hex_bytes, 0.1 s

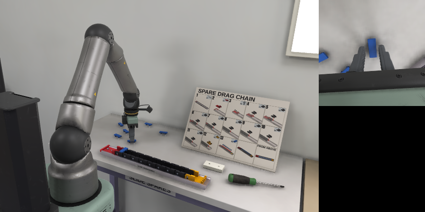R -122 577 1195, 0 100 0, 23 0 -97, 26. Base. Camera 603, 1 32 95, 100 -2 0

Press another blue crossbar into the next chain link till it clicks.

7F37FC817800800800C27800800800
